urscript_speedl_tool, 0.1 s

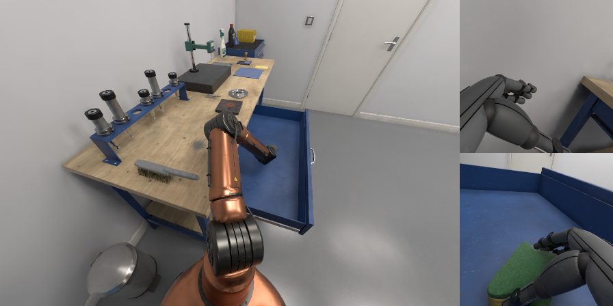R 216 648 658, -23 77 60, 89 -8 45, 78, tips 14 -9 104, 17 81 106, 3 83 105, -11 79 102. L -599 490 3, 24 34 91, 97 2 -26, 81, tips 13 10 103, 18 -89 104, 3 -89 105, -11 -90 102. Head -72 46. Camera 1421, 0 72 70, 100 0 0

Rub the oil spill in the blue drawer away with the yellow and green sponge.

speedl(in_tool([0.021, 0.046, 0.024, 0.00, 0.00, 0.00]), a=5) # right
rq_move(64) # right
set_thumb([-0.001, -0.025, -0.006]) # right
set_index([0.000, 0.000, 0.000]) # right
set_middle([0.000, 0.000, 0.000]) # right
set_ring([0.000, 0.000, 0.000]) # right
speedl(in_tool([0.000, 0.000, -0.001, 0.00, 0.00, 0.00]), a=5) # left
rq_move(0) # left
set_thumb([0.000, 0.000, 0.000]) # left
set_index([0.000, 0.000, 0.000]) # left
set_middle([0.000, 0.000, 0.000]) # left
set_ring([0.000, 0.000, 0.000]) # left
set_head([0.00, 0.00])
